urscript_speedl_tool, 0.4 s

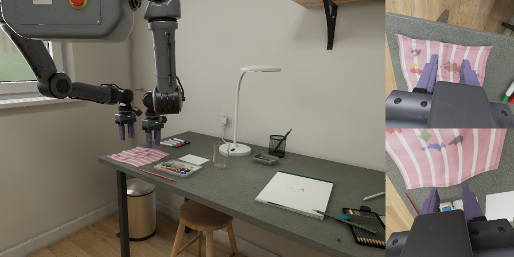R -179 368 1214, 1 100 0, 63 0 78, 39. L -333 368 1337, 1 100 0, 63 0 78, 40. Base. Camera 1199, 0 23 97, 100 -1 0

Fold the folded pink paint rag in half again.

speedl(in_tool([0.000, 0.000, 0.000, 0.00, 0.00, 0.00]), a=5) # right
rq_move(148) # right
speedl(in_tool([0.000, 0.000, 0.000, 0.00, 0.00, 0.00]), a=5) # left
rq_move(147) # left
set_base([-0.003, -0.037, 0.121])
